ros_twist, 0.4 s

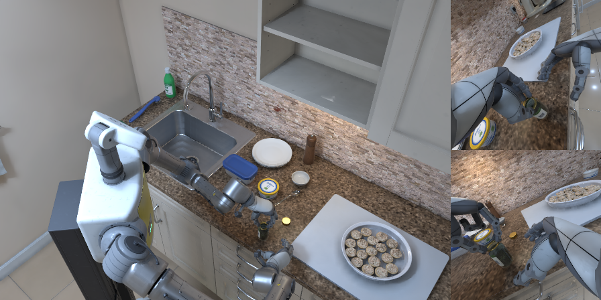R 564 39 62, -19 82 -54, 97 22 0, 91, tips 10 -2 134, 25 104 136, 6 105 135, -11 106 131. L 544 121 105, 1 1 -100, -100 8 -1, 23, tips 15 -31 134, 26 -69 135, 7 -70 135, -11 -46 60. Camera 335 -896 1527, 5 72 -70, 99 -10 -3

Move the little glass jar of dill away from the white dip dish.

right_twist: {linear: {x: 0.001, y: 0.000, z: -0.001}, angular: {x: 0.00, y: 0.00, z: 0.00}}
right_gripper: {position: 0.091}
right_thumb: {thumb_x: 0.000, thumb_y: 0.000, thumb_z: 0.000}
right_index: {index_x: 0.000, index_y: 0.000, index_z: 0.000}
right_middle: {middle_x: 0.000, middle_y: 0.000, middle_z: 0.000}
right_ring: {ring_x: 0.000, ring_y: 0.000, ring_z: 0.000}
left_twist: {linear: {x: 0.000, y: 0.001, z: -0.024}, angular: {x: -0.01, y: 0.01, z: -0.02}}
left_gripper: {position: 0.008}
left_thumb: {thumb_x: 0.000, thumb_y: 0.000, thumb_z: 0.000}
left_index: {index_x: 0.000, index_y: 0.000, index_z: 0.000}
left_middle: {middle_x: 0.000, middle_y: 0.000, middle_z: 0.000}
left_ring: {ring_x: 0.000, ring_y: 0.000, ring_z: 0.000}
